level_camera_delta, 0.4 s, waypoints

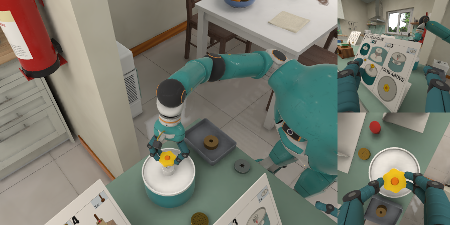R -34 715 476, -8 99 -15, -92 -1 40, 41, tips 0 -28 145, 12 30 146, -12 30 146. L 318 664 218, -97 7 23, 23 -5 97, 126, tips 0 75 145, 12 -74 147, -12 -74 147. Base. Camera 1743, -3 73 68, 100 5 0

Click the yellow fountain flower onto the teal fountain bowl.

R500510500500500500485t500528489i500476493m500477493 L500500500
